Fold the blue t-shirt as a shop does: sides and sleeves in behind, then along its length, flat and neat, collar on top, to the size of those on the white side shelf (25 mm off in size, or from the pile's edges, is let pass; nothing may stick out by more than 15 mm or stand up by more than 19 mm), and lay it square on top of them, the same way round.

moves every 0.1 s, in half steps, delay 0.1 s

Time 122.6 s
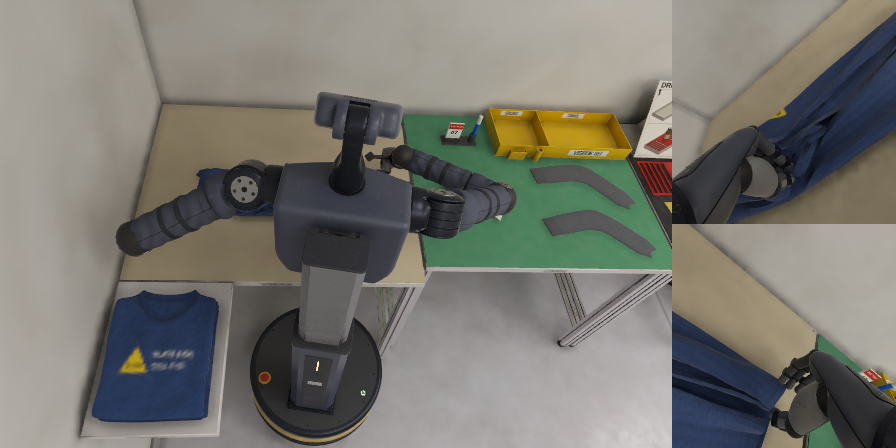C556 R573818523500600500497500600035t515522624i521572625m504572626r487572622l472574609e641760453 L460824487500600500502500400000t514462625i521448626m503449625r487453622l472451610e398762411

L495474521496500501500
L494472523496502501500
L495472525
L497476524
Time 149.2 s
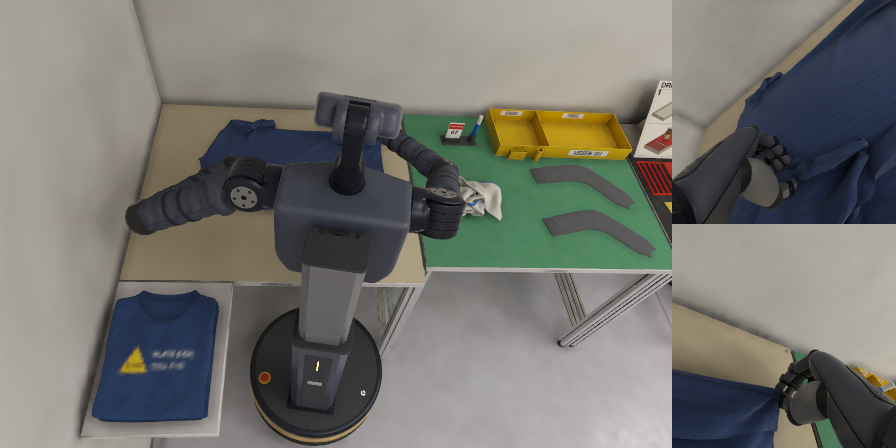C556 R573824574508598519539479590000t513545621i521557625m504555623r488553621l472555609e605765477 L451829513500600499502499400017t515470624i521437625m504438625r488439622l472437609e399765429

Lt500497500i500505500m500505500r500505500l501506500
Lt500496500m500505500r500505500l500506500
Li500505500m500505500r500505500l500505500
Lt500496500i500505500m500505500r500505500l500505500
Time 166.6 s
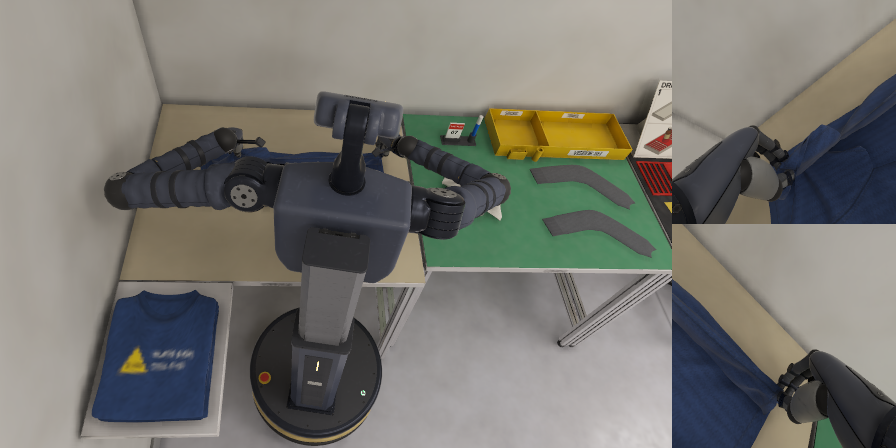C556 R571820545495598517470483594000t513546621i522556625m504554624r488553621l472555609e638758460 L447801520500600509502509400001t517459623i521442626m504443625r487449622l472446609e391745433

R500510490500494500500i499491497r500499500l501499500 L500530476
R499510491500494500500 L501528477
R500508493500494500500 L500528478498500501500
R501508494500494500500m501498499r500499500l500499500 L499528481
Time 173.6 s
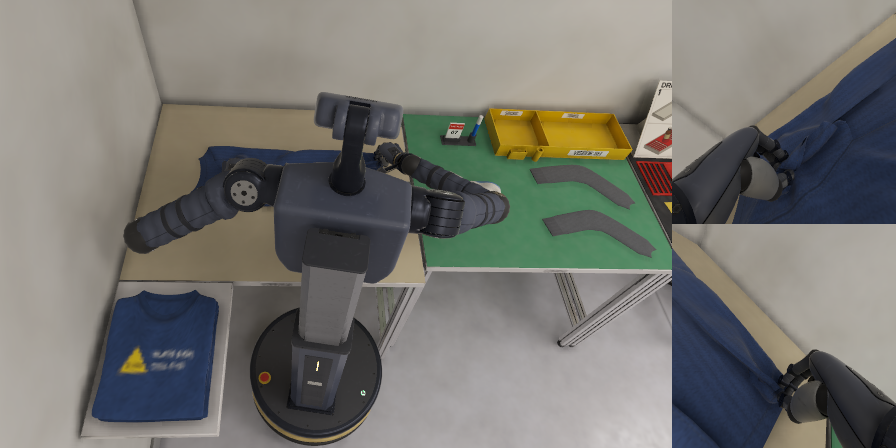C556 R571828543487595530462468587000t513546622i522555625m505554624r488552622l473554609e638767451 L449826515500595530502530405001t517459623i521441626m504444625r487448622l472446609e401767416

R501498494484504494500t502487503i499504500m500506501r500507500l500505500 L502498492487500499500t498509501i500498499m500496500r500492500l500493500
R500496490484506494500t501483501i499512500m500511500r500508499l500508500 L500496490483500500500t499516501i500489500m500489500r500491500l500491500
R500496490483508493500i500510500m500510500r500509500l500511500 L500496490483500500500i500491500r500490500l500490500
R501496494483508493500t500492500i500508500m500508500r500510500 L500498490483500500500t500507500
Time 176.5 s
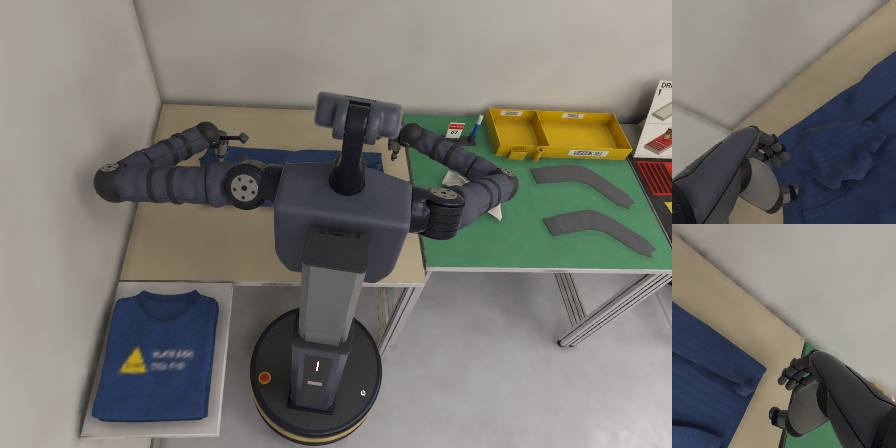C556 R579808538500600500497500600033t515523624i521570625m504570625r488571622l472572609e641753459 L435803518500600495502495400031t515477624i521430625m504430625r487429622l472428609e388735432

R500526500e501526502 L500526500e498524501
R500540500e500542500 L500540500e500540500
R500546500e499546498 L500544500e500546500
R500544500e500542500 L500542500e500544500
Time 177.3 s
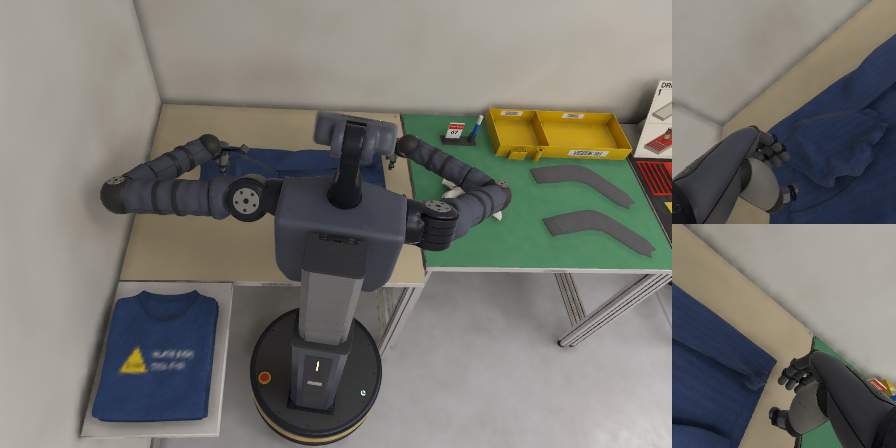C556 R579820538500600500497500600033t515523624i521570625m504570625r488571622l472572609e641765459 L435815518501600495503495400031t515477624i521430625m504430625r487429622l472428609e388747432

hold
hold
Le503518493
Le507542485
Le511558480
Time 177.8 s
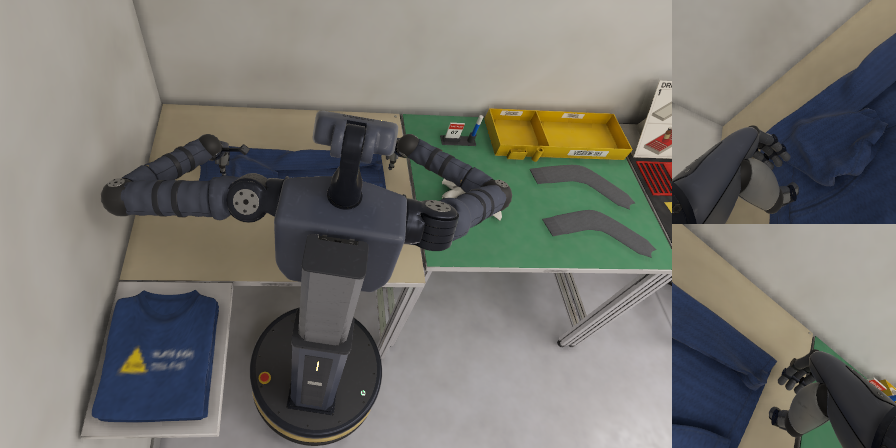C556 R579821538500600500497500600033t515523624i521570625m504570625r488571622l472572609e641765459 L435815518500600495503495400031t515477624i521430625m504430625r487429622l472428609e389749431

Le517568479
Le522574480
Le529580482
Le536582485
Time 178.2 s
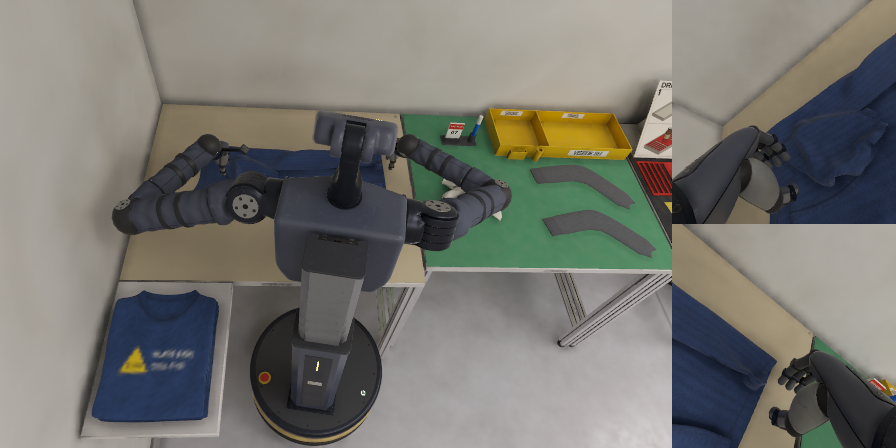C556 R579821538500600500497500600033t515523624i521570625m504570625r488571622l472572609e641765459 L435815518500600495503495400031t515477624i521430625m504430625r487429622l472428609e392763427

Le543580488
Le548578491
Le551576496
Le550566499
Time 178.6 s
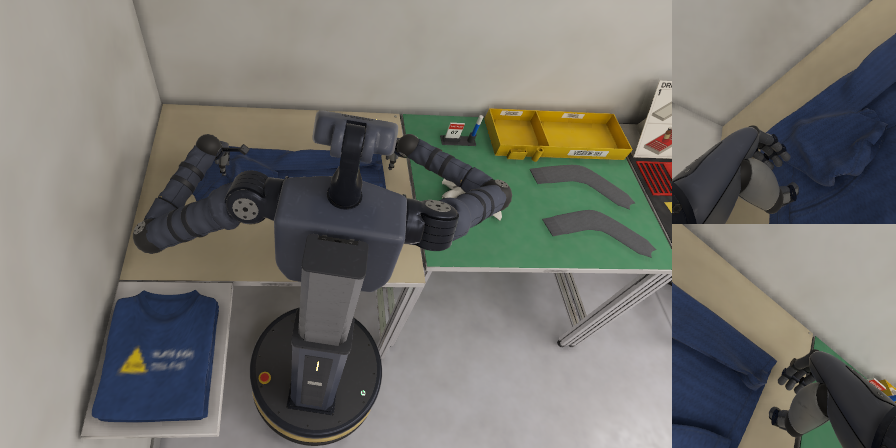C556 R579820538500600500497500600033t515523624i521570625m504570625r488571622l472572609e641765459 L435815518501600495503495400031t515477624i521430625m504430625r487429622l472428609e401781424

L502500499e531538503
Le511512502
hold
hold
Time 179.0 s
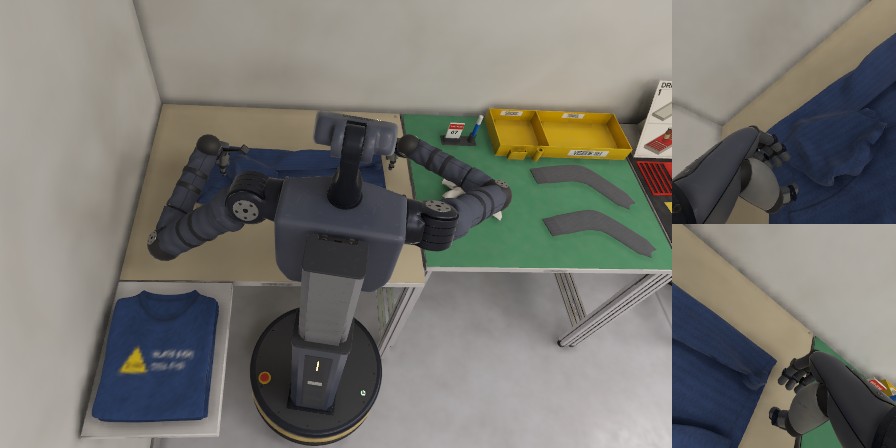C556 R579820538500600500497500600033t515523624i521570625m504570625r488571622l472572609e641765459 L435815518500600495503495400031t515477624i521430625m504430625r487429622l472428609e408790424

hold
R501498502500496500500l501501500 L517498500500506500500m500499500l500499500
R499496503500490500500i500501500m500501500 L535494498500510500500t500501500i500499500r500499500l500498500
R499492503500486500500 L545492498502512499500
R499492503500486500500t500499500r500501500l500501500 L548492499502512499500m500499500r500499500
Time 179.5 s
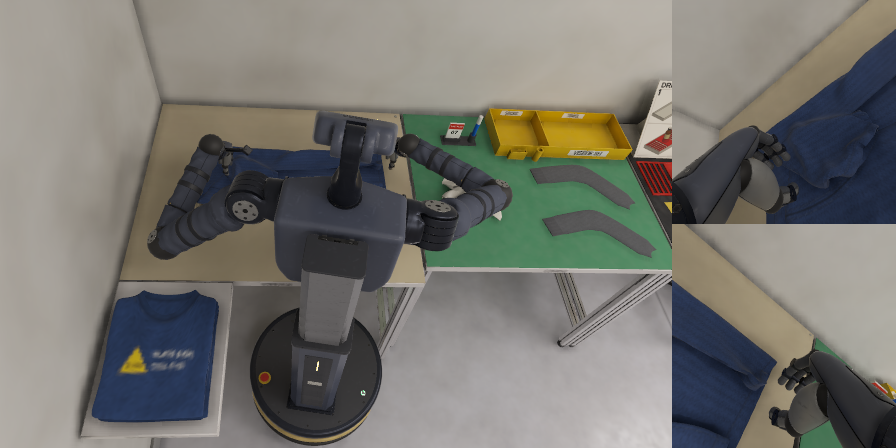C556 R579820538500600500494500600033t515523624i521570625m504571625r488571622l473573609e641764459 L438815517500600495499495400032t515477624i521430625m504429625r487429622l472427609e408790425

R501492504500484500500 L551494496502514499500t500501500
R501492504500484500500i500501500 L554492497502516499500t500501500i500499500m500499500r500499500l500499500
R499490506500482500500 L558492496502516499500
R499492506498480501500t500499500i500501500m500501500r500501500l500501500 L563492496503516501500t500501500i500498500m500499500r500499500
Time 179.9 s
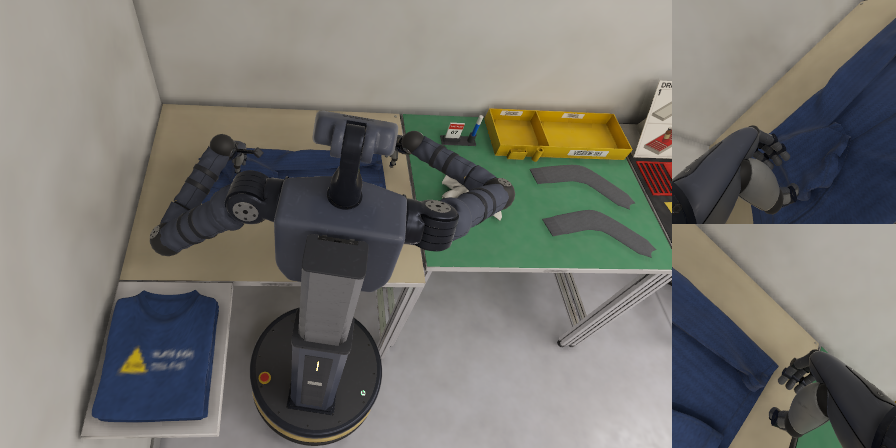C556 R579818539500600500482500598034t515522624i521571625m504571625r488572622l473574609e642762459 L450813517500600497488497401034t515478624i521429625m504429625r487428622l472426609e409791429

R499492506498480501500 L565492496503518501500t500501500r500499500
R499490506500480500500t500498500i500501500m500502500r500501500l500502500 L565492496502518499500t500502500m500498500r500498500l500498500
R499490506500478500500m500501500r500501500 L567494495502520499500
R497492507500476500500i500501500m500501500r500501500 L570494496502520499500t500502500i500499500m500498500
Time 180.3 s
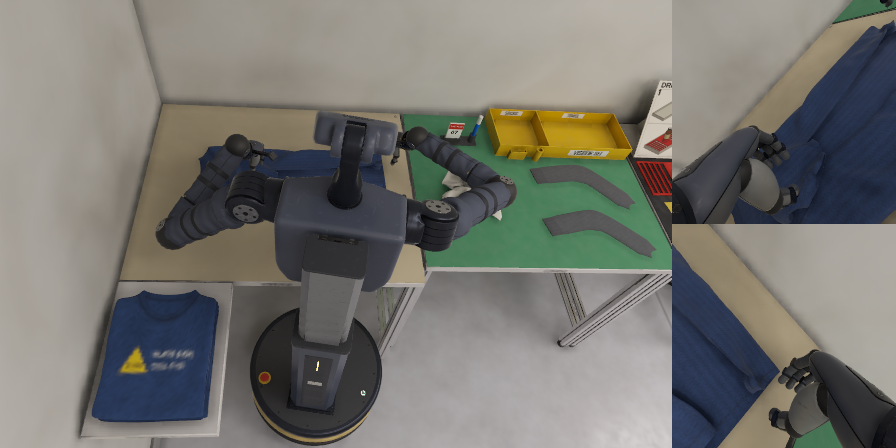C556 R579816540500600500467500594036t515521624i521572625m504573625r488573622l473575609e643760460 L464812516499600498475498403037t515479624i521427625m504427625r487427622l472425609e412793435

R497494507501476502500r500501500 L571496494502520499500r500499500
R497496507500476500500t500499500i500501500m500501500r500501500l500501500 L571498494502522499500t500502500i500498500m500499500r500499500l500499500
R500496507500476500500 L573498493502524499500
R497496507500476500500t500498500i500502500m500502500r500502500l500502500 L573498493500526500500m500499500r500499500l500498500
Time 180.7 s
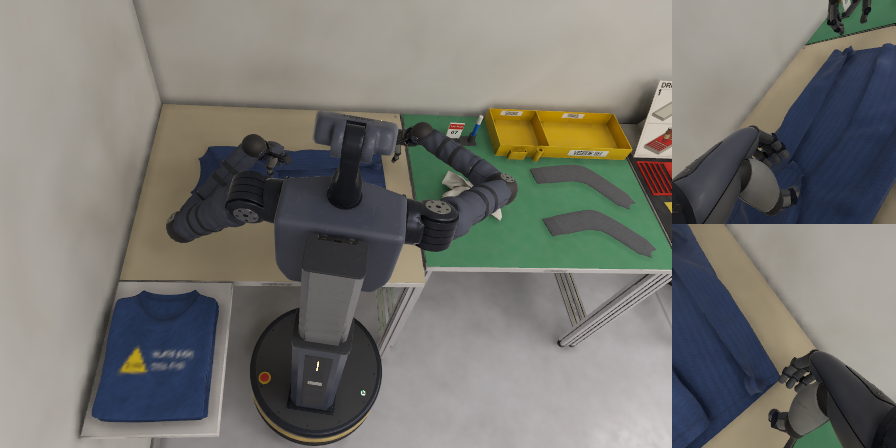C556 R578815542500600500450500586038t515520624i521573625m504574625r488574622l473576609e643758461 L480811515499600500460499409040t514481624i521426625m504425625r487425622l472423609e417796443

R497498507500476500500e495490511 L571500494500528500500
R497500507500474500500 L570500493499528498500t501501500i500499500m500498500r500498500
R496500508500474500500 L572500492499528498500
R493500507500474500500t501498500i500501500m500501500r500501500l500501500 L572500492502530499500t500502500i500498500l501499500
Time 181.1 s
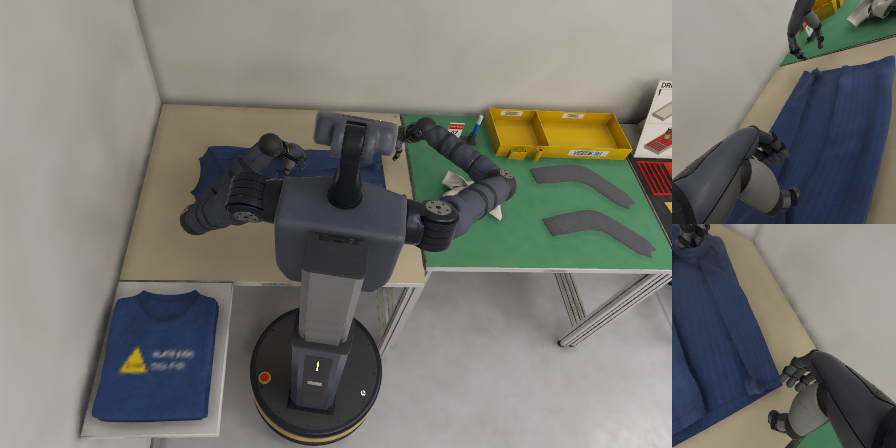C556 R578815543500600500434500575042t514519624i521575625m504575625r488576622l473578610e642757463 L496811514499600500441499419042t515482624i521425625m504424625r487424622l472422609e425799452

R495498506500474500500 L570500493502530499500
R495498506500474500500i500502500m500502500r500502500l500502500 L569498491499528498500t500502500m500499500r500499500l500498500
R493500507500474500500t500499500i500501500m500501500r500501500 L569498491499528498500i500499500
R493502507500474500500t500499500i500502500m500501500r500502500 L570500493500528500500i500499500m500498500r500498500
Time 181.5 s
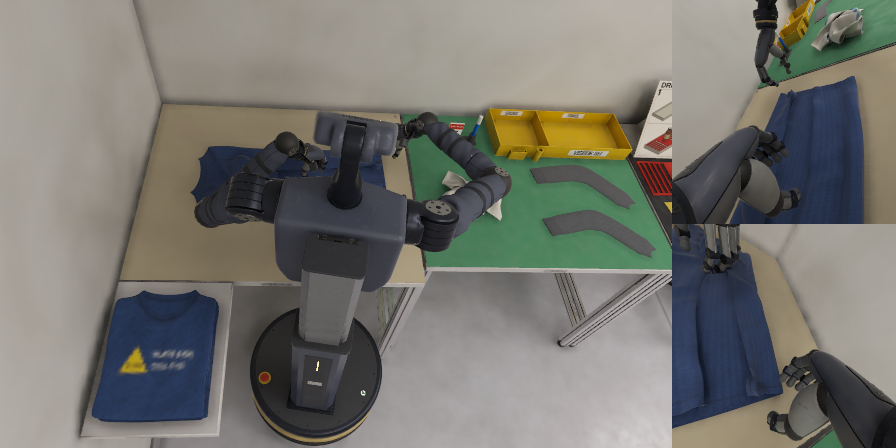C556 R576814545500600500420500560045t515517624i521576625m504577625r488577622l473579610e639758466 L512811512499600500425499434046t515484624i521423625m504423625r487423622l473420609e434801461

R493500507500474500500t500499500i500501500m500501500r500501500 L570500493500526500500t500501500l500499500e554506529
R493500505500476500500t500498500i500501500r500501500l500501500 L569500491499526498500t500501500i500499500
R492500506500476500500i500501500m500501500r500501500 L569500491501528497500
R492500506500476500500m500501500l500502500 L569500491502526499500t500501500
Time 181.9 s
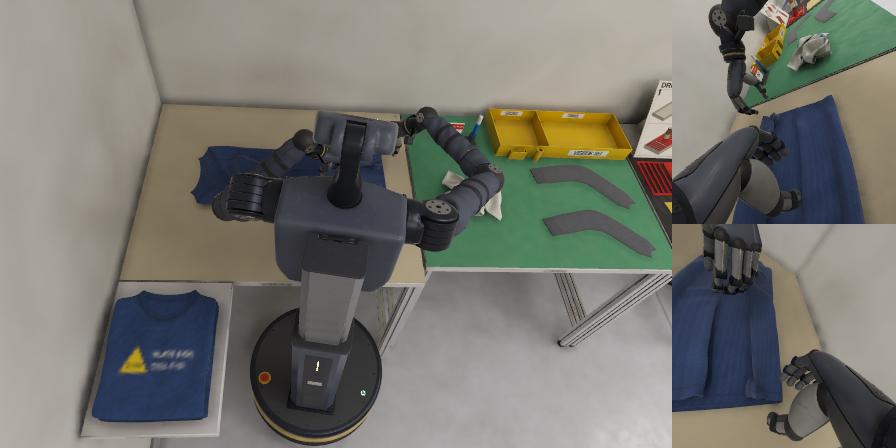C556 R575814546500600500410500543047t515516624i521578625m504578625r488578622l472580610e635759469 L527811510499600499413499451048t515485624i521422625m504421625r487421622l472419609e445802468

R492500506500476500500i500501500m500501500r500501500 L570500493500524500500
R492500506500478500500 L571502494500524500500
R493500505500478500500 L575506492502524499500
R493502505500478500500 L575508492501522497500e548488527
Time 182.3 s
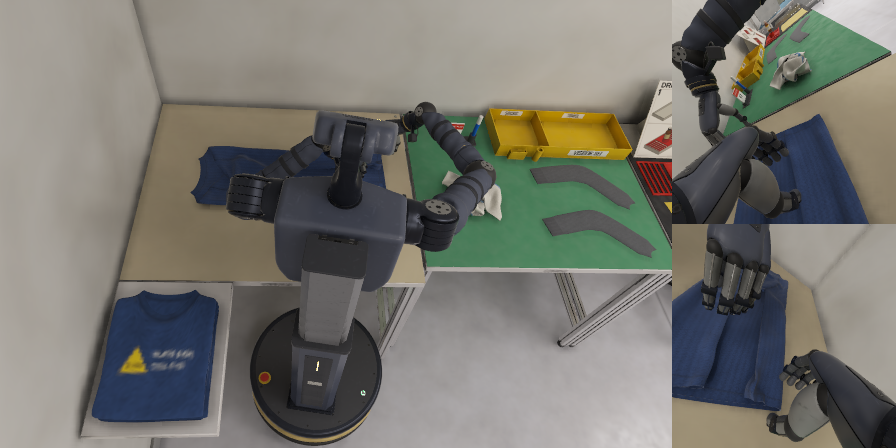C556 R573815548500600500404500526049t515515624i521579625m504579625r488579622l472582610e630760473 L543811509499600500405499470049t515485624i521421625m504421625r487421622l472419609e457800474

R492504506500480500500 L570510493499520498500e539480532
R492506506500482500500 L564514494500518500500e541482525
R491508504499482503500 L557516495502518499500
R492510503499482503500 L547518494499518498500
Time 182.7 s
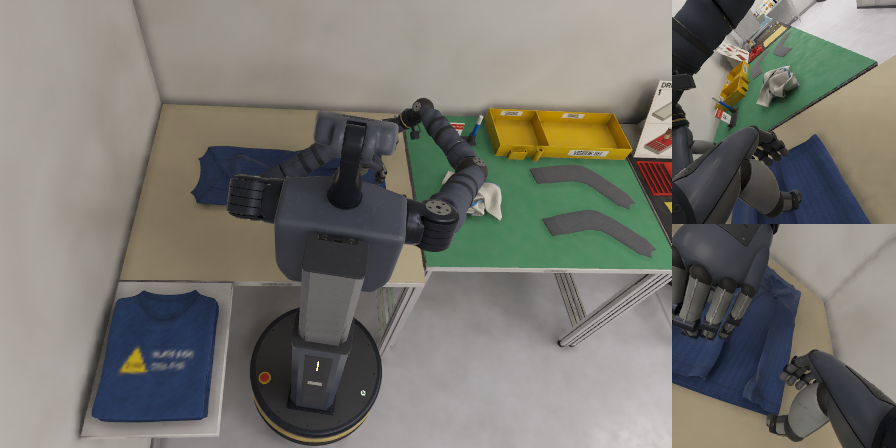C556 R571816549500600500401500511049t515515624i521579625m504579625r488579622l472582610e624760477 L559814507499600500401499485049t515485624i521421625m504421625r487421622l472419609e468797481

R494512502500484500500 L538518495499514498500
R494514502500488500500 L529520497502510499500
R496524501500494500500 L522528497502506499500
R494530499 L516532499
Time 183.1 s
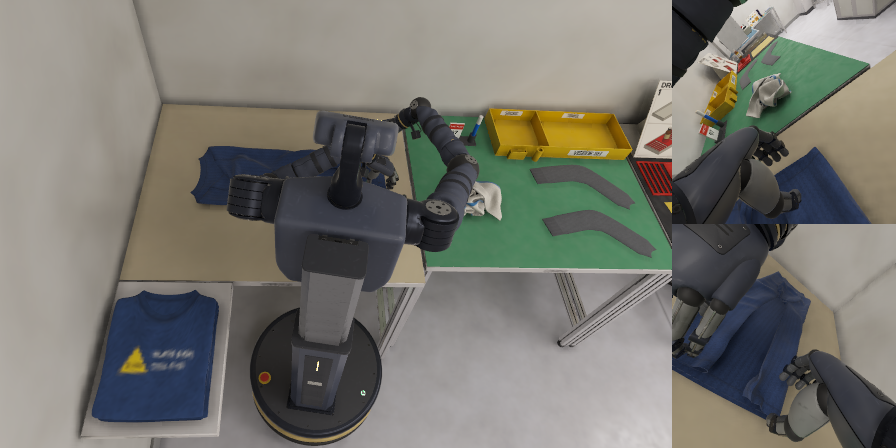C556 R570818549498600499400498499049t515515624i521579625m504579625r488579622l472582610e619761480 L568818506499600500400499497049t515485624i521421625m504421625r487421622l472419609e475796481

R499522498 L507520500
L502506499
hold
hold
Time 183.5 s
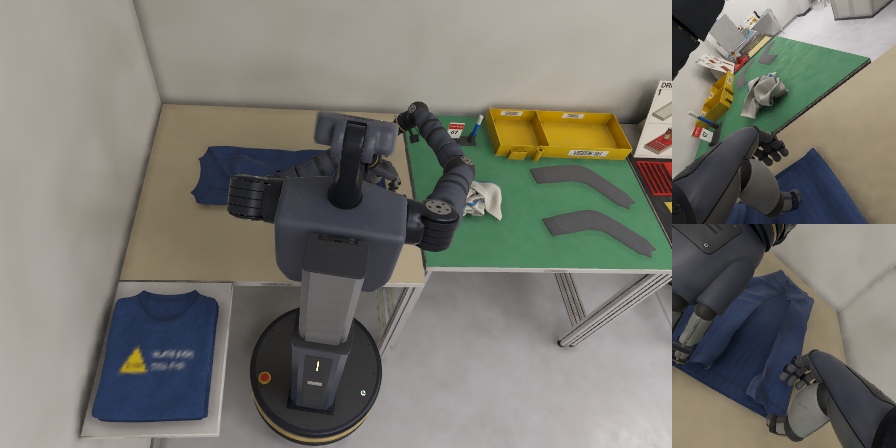C556 R569823549498600500400498498049t515515624i521579625m504579625r488579622l472582610e617763480 L570822506500600500400500498049t515485624i521421625m504421625r487421622l472419609e476797480

R499504503501500504500 L499508496499500503500
R500512507500500507500 L500514493
R500518507501498509500 L502518492499500503500
R499516503501500509500 L501516494501500504500
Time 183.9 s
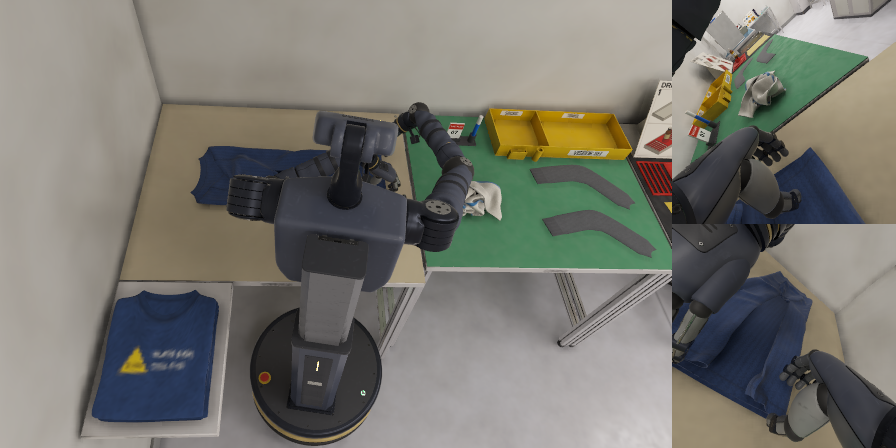C556 R569824550495600500400495498049t515515624i521579625m504579625r488579622l472582610e616764480 L570824505499600500400499498049t515485624i521421625m504421625r487421622l472419609e476797480

R500510500 L501510497
hold
hold
R498500501
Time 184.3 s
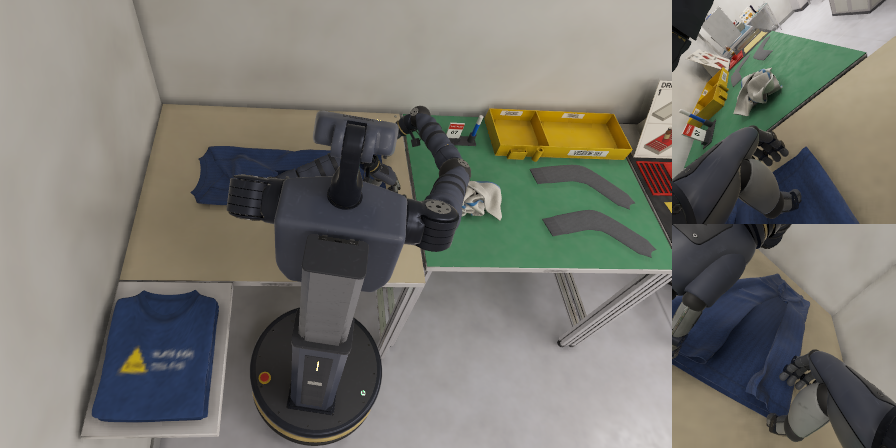C556 R569826550491600500400491498049t515515624i521579625m504579625r488579622l472582610e615766480 L570826504497600500400497498049t515485624i521421625m504421625r487421622l472419609e477798479

hold
R500502500
R500510500 L500506500
R500518500500498500500 L500514500
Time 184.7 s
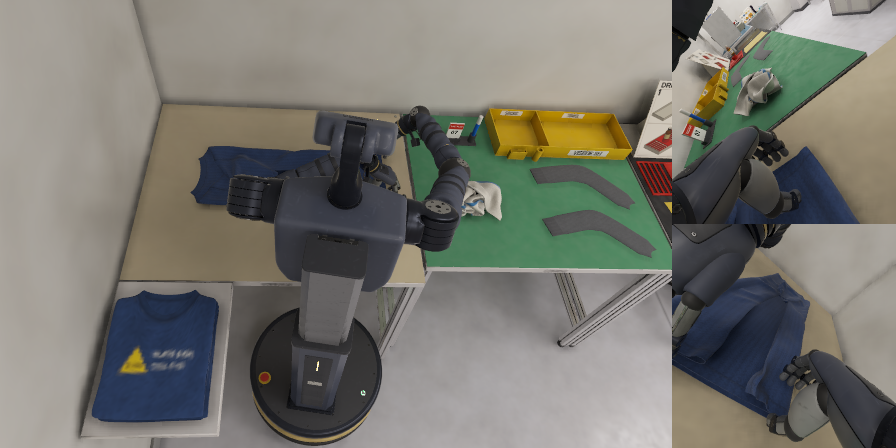C556 R569826551492600500400492498049t515515624i521579625m504579625r488579622l472582610e614766480 L570826505497600500400497498049t515485624i521421625m504421625r487421622l472419609e477798479

R500520500 L498518501
R500518500 L498514501
R497514499 L499510498
R497510499 L499508498
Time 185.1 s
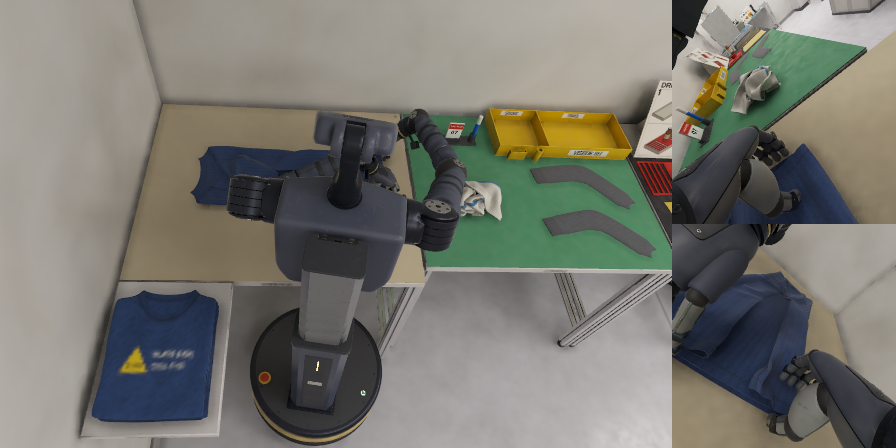C556 R569830551492600500400492497049t515515624i521579625m504579625r488579622l472582610e612768480 L570830505497600500400497498049t515485624i521421625m504421625r487421622l472419609e476798478

R499512498 L500508500
R500516500 L500508500
R500516500498500501500 L500508500
L499510503
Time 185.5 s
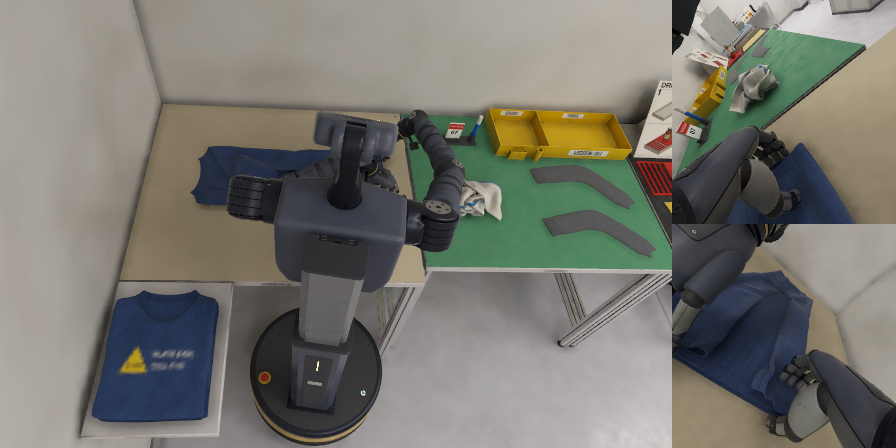C556 R569831551492600501400492497050t516514624i521579625m504579625r488579622l472582610e611768481 L570831504497600500400497498049t514485624i521421625m504421625r487421622l472419609e476799478

R501514497t499501500m500501500 L499510503
L499510503
R502512499 Lt502500501i500499501
hold
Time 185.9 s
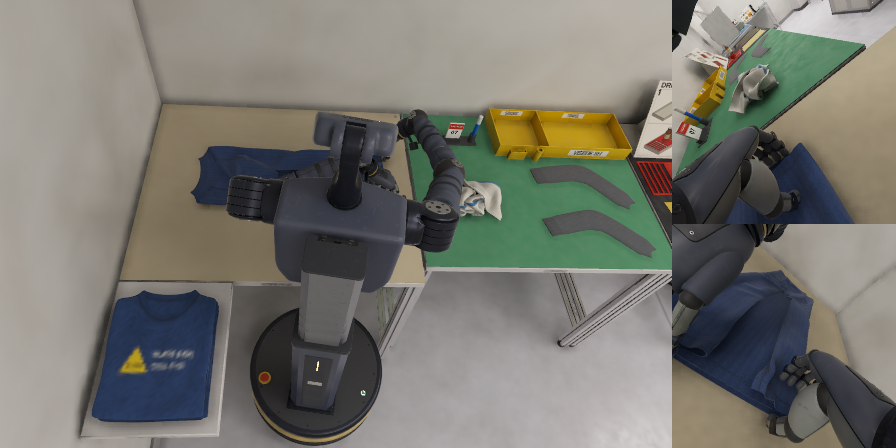C556 R569831551492600500400492497050t515514624i521579625m504579625r488579622l472582610e611768481 L570831504497600501400497498049t514486624i521422625m504421625r487421622l472419609e476799478

R500514500
Rr500498500l500497500 L498508501t502499500i499500500r500503500l500503500
R500512500t500506500i500497500m500499500r500494500l500494500 L497508502t501494499i499503499m500501500r500506500l500506500
R497512499t501512499i500494499m500497499 L495508503497500499500t502488499i500506499m500503500
Rt501518498i500491499m500496499 L494508502t502481497i500510498m500505499
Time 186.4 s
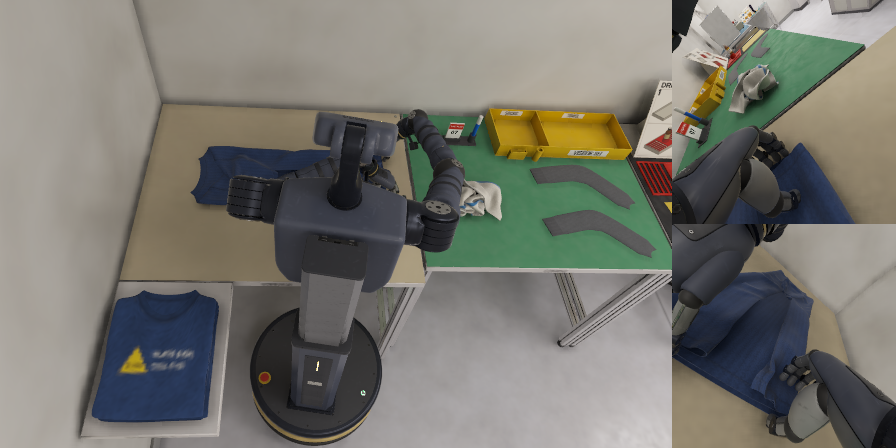C556 R569831551492600500400492497049t515514624i521578625m504579625r488576622l472578610e611768481 L570831504496600500400497498047t514484624i521423625m504421625r487425622l472423609e476799478

R494512499t501519497i500492499m500495499r500498500l500498500 Lt502478496i500511499m500506499r500503500l500502500
Rt501520497i500493499m500495500r500498500l500497500 L498508501t502479496i500509499m501506499r500504500l500504500
R496510498t501517496i500492499m500493500r500496500l500495500 L498506501i500507499m501506499r500505500l500506500
R499510498i500493499m500494500r500495500l500495500 L497506499t501493499i500504500m500505500r500506500l500506500
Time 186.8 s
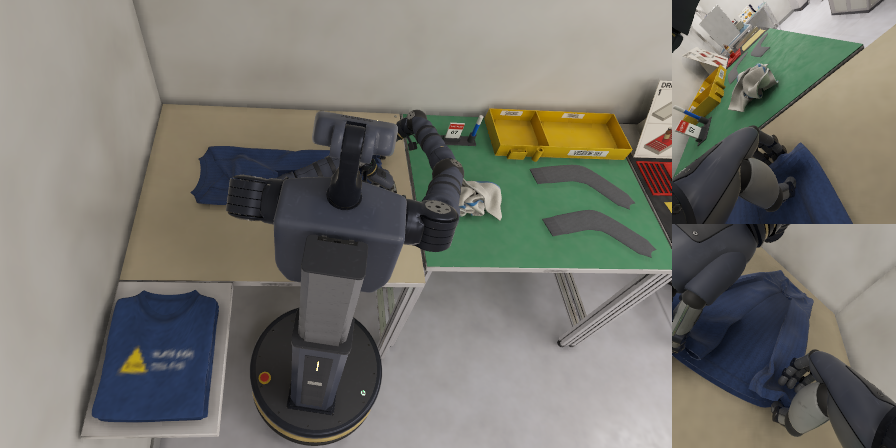C556 R568832551492600500400492497023t516532622i521568624m504572624r488572622l472574610e610768481 L569831505496600500400496498021t516468622i521435624m504428624r487429622l472427609e475799478

R500510500t500504499r500494500l500495500 L497506499t500498500i500501500r500505500l500505500
R502512499t500498501i500497500m500497500r500494500l500495500 Lt500501501i500500501r500505500l500504500
R502512499t499496503m500498501 L498506501t500503501i500499501
R502514499i500499501l500497500 L496508501t500504502i500498501m500501501r500501500l501500500
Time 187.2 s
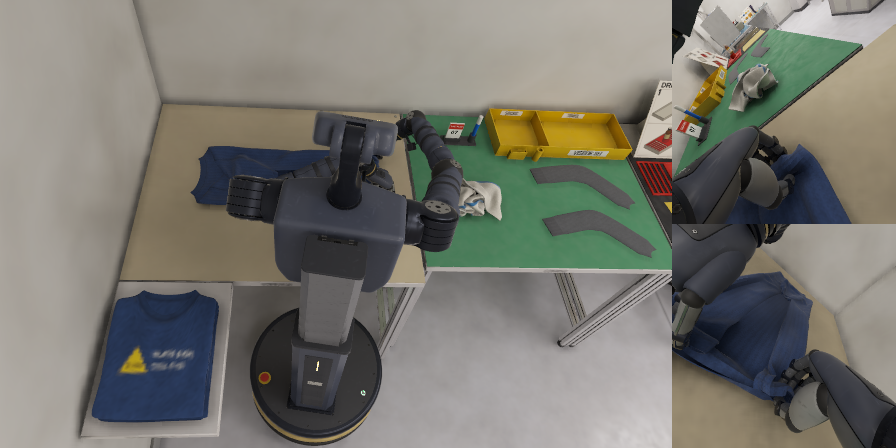C556 R566832551491600500400491497013t516538621i521564624m504568624r488565622l472567610e610768481 L568831504497600500400497498016t515466622i521437624m504432624r487436622l472434609e475799478

Rt500500501i500498500m500497500r500498500l500498500 L494508502t500507502i500497501r500497500l501497500
R502516499499500498500t500503499i500497500m500497500r500497500l500497500 L494508502500500500500t500509503i500497501l500497500
Ri500497500m500496500r500497500l500497500 L494510502t500507502i500499500m500503500r500499500l500499500
R502516499t500503499i500497500 L493510500t500501501i500502500m500502500r500505500l500505500
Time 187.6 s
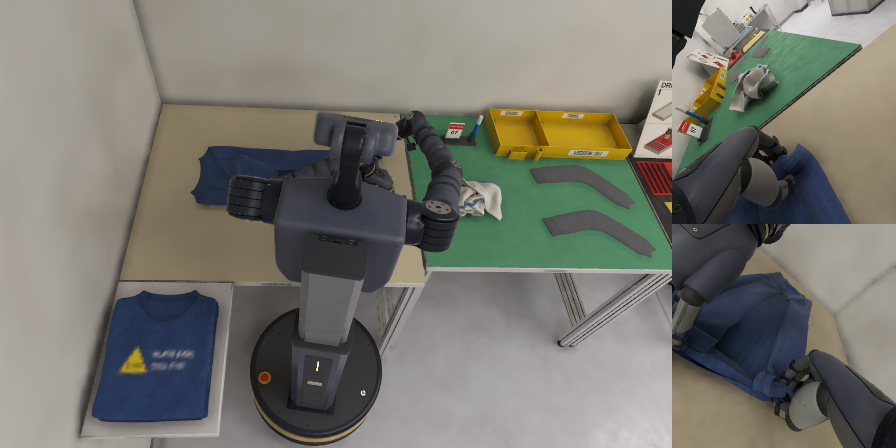C556 R566832551490600500401490497013t516537622i521562624m504566624r488562622l472564610e610769481 L568831504497600500400497498018t515466623i521435625m504432625r487434622l473431609e474799477

R500516500499500498500t500505499i500496500m500496500 L491510501t501494499i500506499m500503499
Rt501511496i500493498m501495499r500499500l500499500 L492510503t502488496i500510497m500504498
R502516499t501512496r500498500l500499500 L492510503t502486495i500512496m500505498r500502500l500502500
R502516499t501511496i499493498m500496499l500498500 L494510502499500498500r500502500l500502500
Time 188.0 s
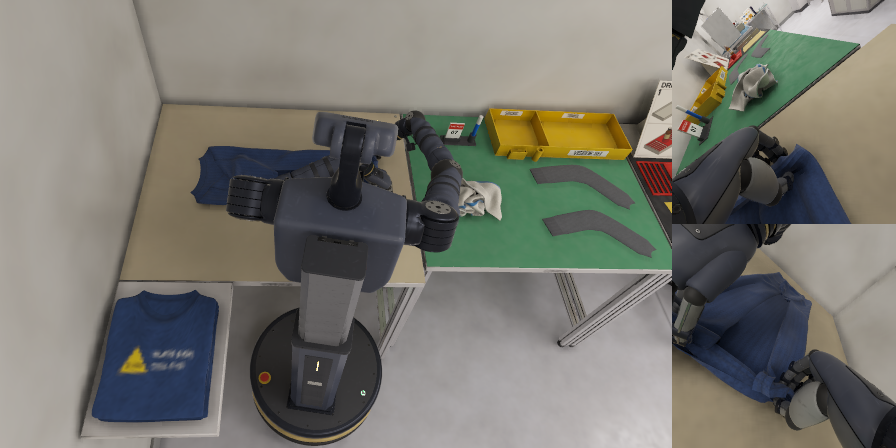C556 R565832551490599501401490497006t516540621i521559624m504562624r488560622l472562610e609769481 L567831504497600500400497498008t515461621i521439624m504436624r487438622l473437609e473800477

R502516499497500499500
R499516498t501511496m500497500r500499500 L497508499i499507498m500504499
Ri500493498m500497500r500499500l501499500 L496508501t502490496l500501500
R497516499m500497500r500499500 L494510502r500502499
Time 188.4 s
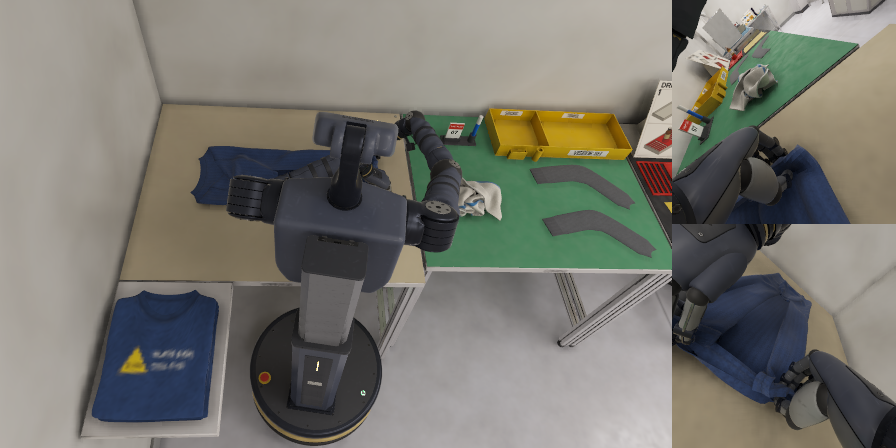C556 R565832551489599500401489497005t516540622i520558624m504560623r488559622l472561610e609769481 L566832504498600500400498498005t515459621i521440624m504437624r487440622l473438609e472800477

R497516499t501512496i500493498m500497500r500499500l500499500 Lt502490497i500508498
R494514499r500499500l500499500 L492510503
Rt501513495i500493498m500497499r500498500l500498500 Lm501504499l500501500
Rt501514495i500493498m500496499 L491512501t502490496i500510497m501505499r501502500l500502500
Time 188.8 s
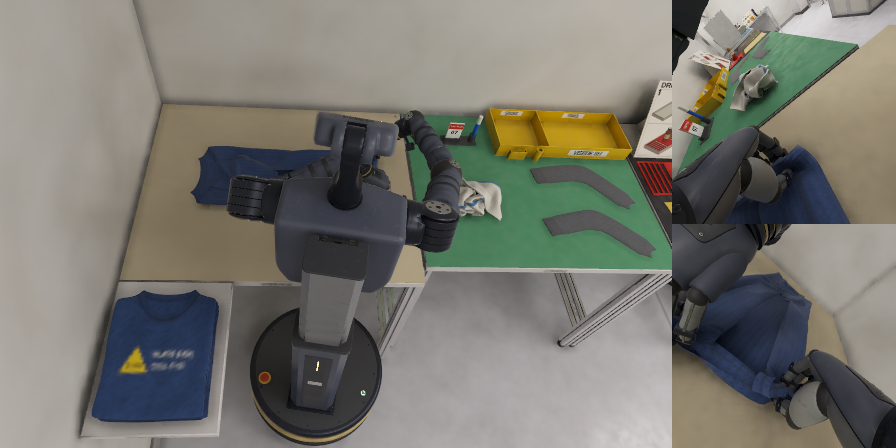C556 R565831551490599500401490497004t516539622i521557624m504559624r488557622l472559610e609769481 L566831504499600500400499498004t515457621i521439625m504437624r487441621l472439609e471800477

R494516499500500500500 L491512501
R494514499 L491512501t502490496
Ri499492498r500499500l500499500 Lt502489496m500505498r500502500
Li499511497
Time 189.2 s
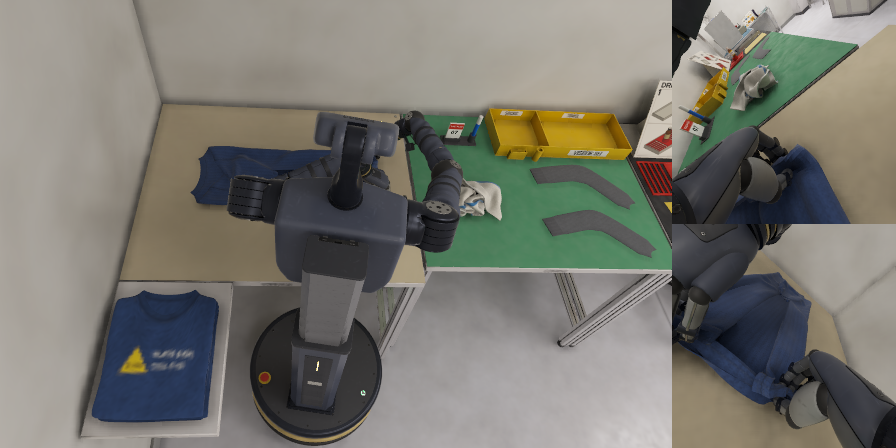C556 R565831551489599501401489497003t516539622i521557624m504557623r488556622l473557610e609769481 L565831504499600500400499498003t515457621i521439625m504437625r488441622l472441609e470800477

Rt501515495
Ri500492497m500497499r500499500l500499500 Lr500502499l500501500
L492512503m500506498
Rt501516494i500491497r500498500l500499500 Li500512496
Lr500502500
R494514499m501498500 L492510503
R494508499497500499500l500499500 L492504503498500501500t502488495
R494500499t501517494m500497500 L492496503
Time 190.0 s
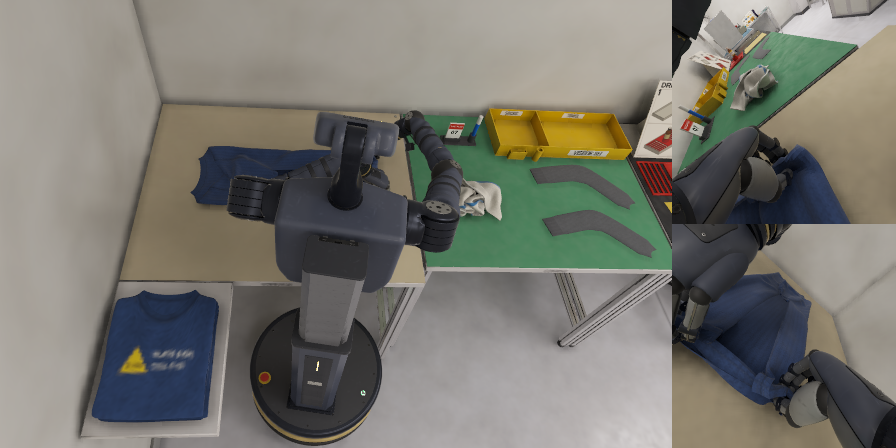C556 R565831551490599500401490498002t516539623i521556625m504556623r488554622l472556610e609769481 L565831504499600500400499498003t515457621i521440625m504439625r487442622l472442609e470800477

R493492500 L492488503
R493484500i499490497r500499500 L494482502l500501500
R494476499t501517493i499489496m500496498r500498500l500499500 L494476499r500502499
R493474497l500498500 L493474497
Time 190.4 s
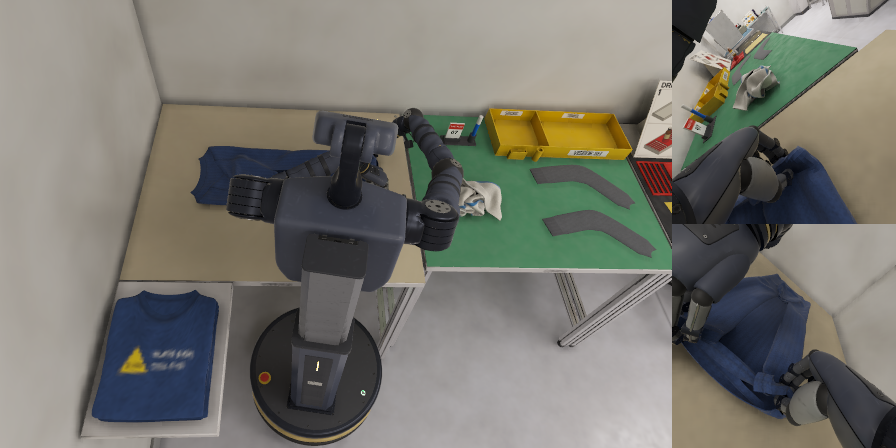C556 R563829551490599499401490497001t516541623i521557625m504556624r488553622l472555610e610768481 L563828505499600500400499498003t516458622i521440625m504439624r487443622l472442609e470800477

R490472500i500488496 L490472500
R488468501t502517493m501496499 L488468501
R483464500 L483464500
R477462499 L477462499
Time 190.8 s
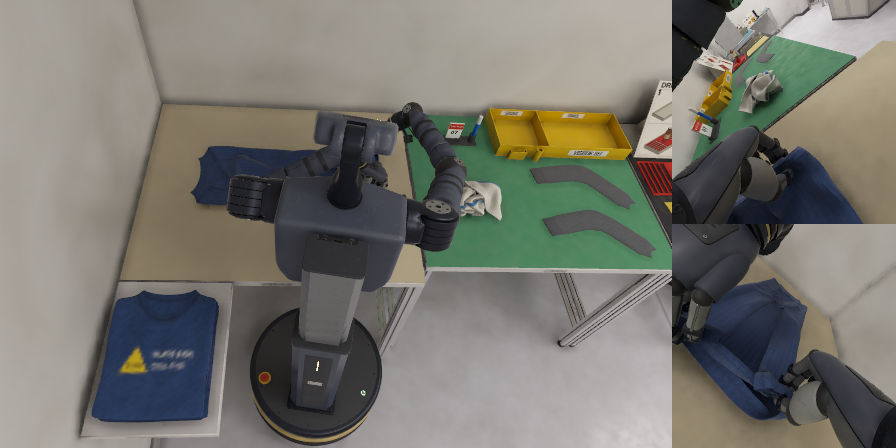C556 R561822551490599499401490497001t516540623i521556625m504555624r488552622l472553610e612766481 L561822505499600500400499498003t516458622i521441625m504439624r487443622l472443609e468798479

R472460498m500495498r500499500 L473460499
R467458498498500501500t501518493 L467458498
R458456500 L460456498
R456458499l500499500e491478511 L458460500
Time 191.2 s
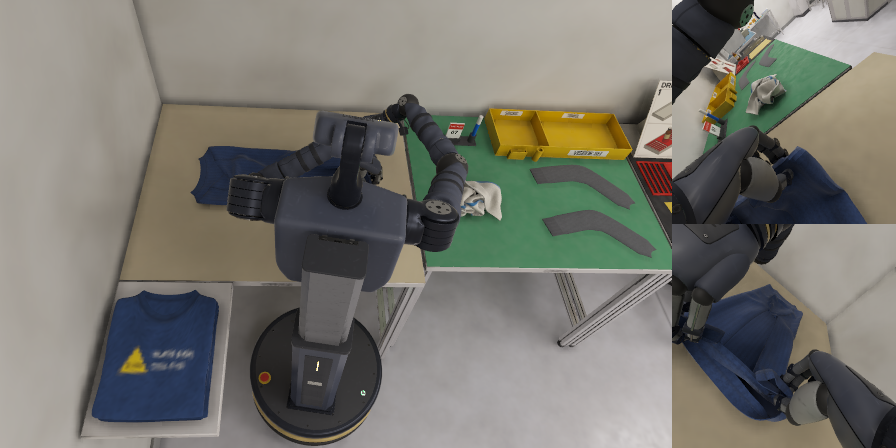C556 R554813550490599499401490498000t516540623i522557625m504555624r488551622l472553610e612763482 L555812504499600500400499498002t516458622i521441625m504439624r487443622l472443609e464796481

R473474499i499488495 L473476499
R493492500t501518492 L490492500
hold
hold
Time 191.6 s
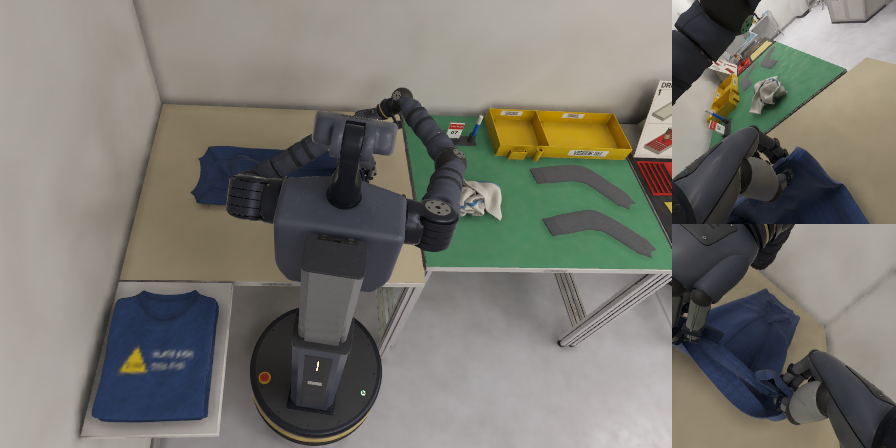C556 R549808550490599499401490498000t516541623i522557625m504555625r488551622l472552610e611760484 L550808504499600500400499498002t516458622i521441625m504439624r487443622l472443609e460794482

hold
hold
hold
R499500498
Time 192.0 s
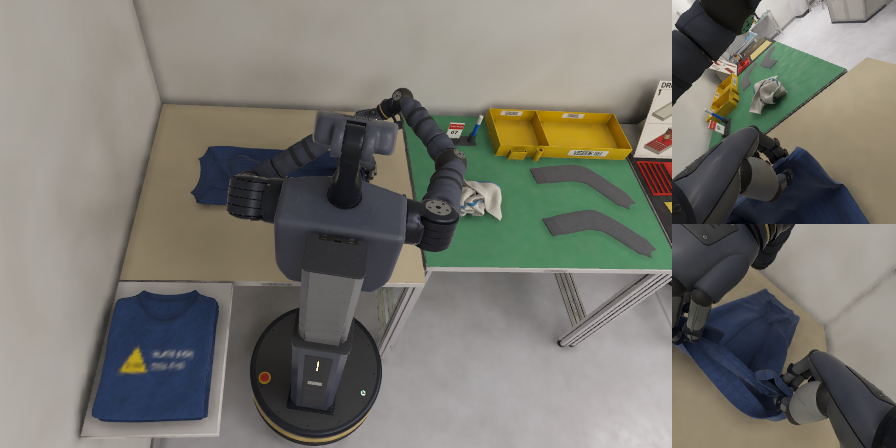C556 R549808550489599499401489498000t516541623i522557625m504555625r488551622l472552610e611760484 L550808504499600499400499498002t516458622i521441625m504439624r487443622l472443609e460794482

hold
hold
hold
R486490500502500499500 L487490499501498497500
R471480500 L473480499501496497500
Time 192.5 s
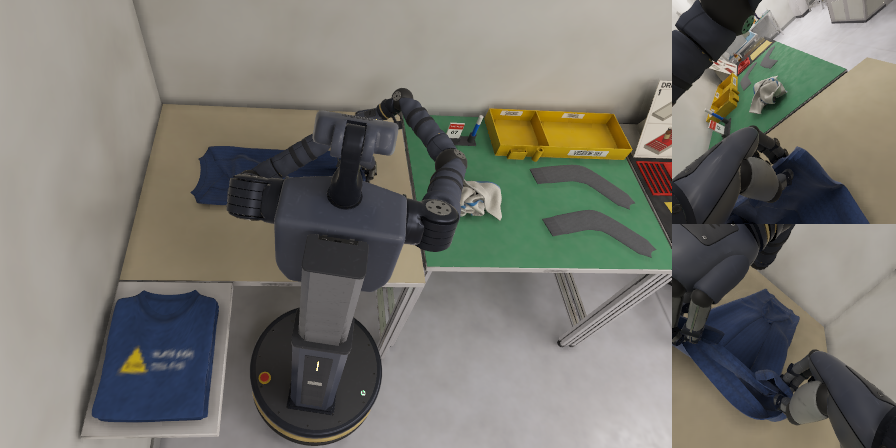C556 R549808550489599499401489498000t516541623i522557625m504555625r488551622l472552610e611761484 L550808504499600499400499498002t516458622i521441625m504439624r487443622l472443609e460794482

R458472500502502499500 L458474500
R451468500501504497500 L453470499500498500500
R450464501 L451466500500498500500
R447462500501502497500 L448464499500496500500
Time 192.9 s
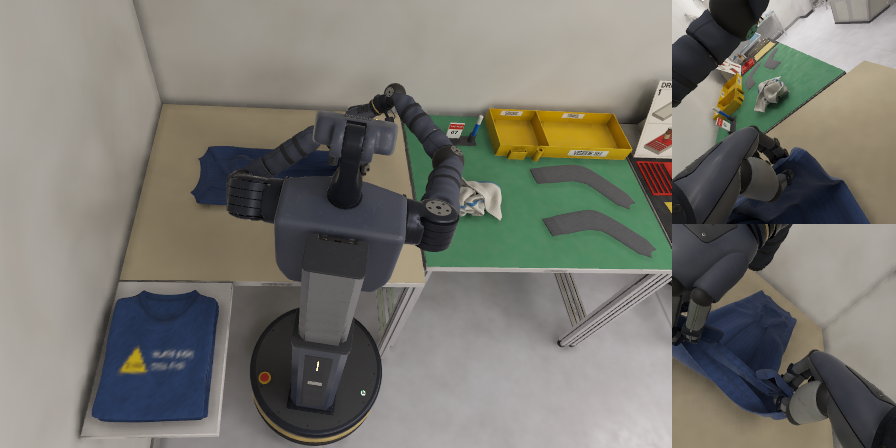C556 R541803550491600500400491499000t516541623i522557625m504555625r488551622l472552610e608758485 L542802504500600500400500496002t516458622i521441625m504439624r487443622l472443609e453793482

R444462500501504497500 L444464500500496500500
R438464499501504497500 L441464499
R438466499501504497500e466474514 L441466499500498500500
R441468499501504497500e464470515 L442470501500496500500
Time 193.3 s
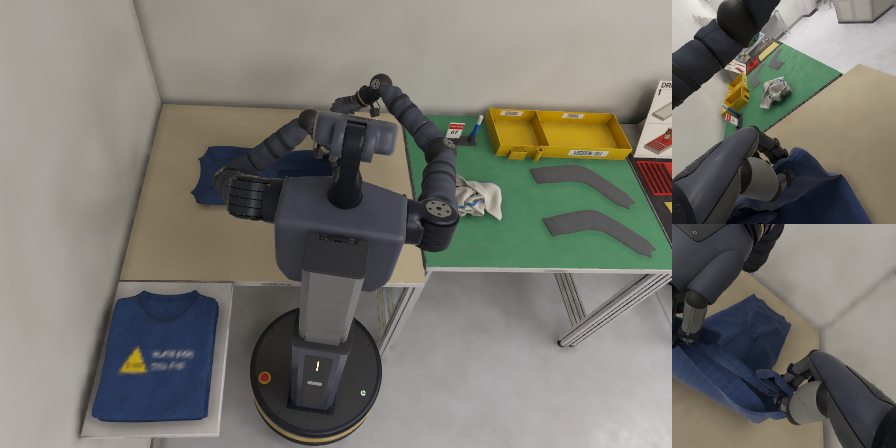C556 R529795550493600500400493501000t516541623i522557625m504555625r488551622l472552610e601754489 L530794504501600500400501493002t516458622i521441625m504439624r487443622l472443609e444790482

R444472500 L444474500498496501500
R444476500501502497500 L446476499498496501500
R450480501501504497500 L451482500e466492487
R454486500 L454486500500498500500
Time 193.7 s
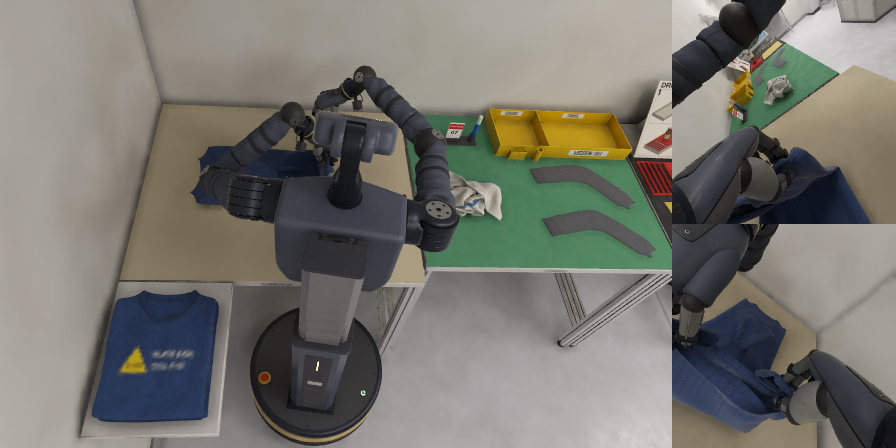C556 R516788550495600500400495504000t516541623i522557625m504555625r488551622l472552610e591748492 L517788504501600500400501490002t516458622i521441625m504439624r487443622l472443609e434787479

R461488500502502499500e467480508 L461490500
R468490500502502499500e476472507 L468492500498498501500
R483496500 L483496500
hold
